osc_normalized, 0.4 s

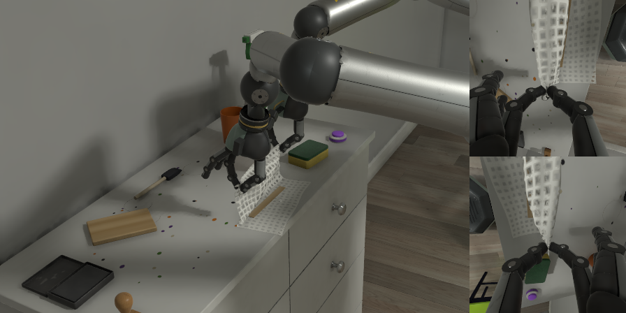R 636 15 97, 22 0 -97, 97 11 22, 0, tips 0 -9 146, 23 78 145, 0 7 148, -23 86 142. L 623 215 94, 23 0 -97, -97 3 -23, 0, tips 0 8 146, 23 -77 145, 0 -9 148, -23 -77 145. Camera -35 1238 776, 49 -75 -45, -85 -52 -5

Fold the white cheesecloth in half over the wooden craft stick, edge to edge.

[0.288, 0.019, -0.042, -0.015, -0.192, 0.063, 1.00, 0.000, 0.000, 0.000, 0.000, 0.000, 0.000, 0.000, 0.000, 0.000, 0.000, 0.000, 0.000, 0.274, 0.024, -0.047, -0.007, -0.194, 0.000, 0.99, 0.000, 0.000, 0.000, 0.000, 0.000, 0.000, 0.000, 0.000, 0.000, 0.000, 0.000, 0.000]
